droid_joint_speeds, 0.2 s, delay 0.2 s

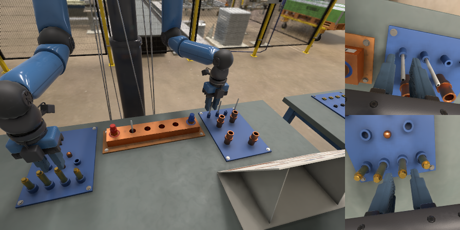R joints 4 22 74 0 -96 -4, 570 -247 104, 0 0 -100, -1 100 0, 28. L joints 23 -8 105 0 -97 -22, 363 336 64, 0 0 -100, -1 100 0, 26. Torso joints 845. Base. Camera 912 -15 539, -72 22 -65, 25 97 5

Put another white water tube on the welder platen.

[0.00, 0.00, 0.00, 0.00, 0.00, 0.00, 0.71, 0.01, -0.01, 0.00, 0.00, 0.01, -0.01, 1.00, 0.000, 0.000, 0.000, 0.00]
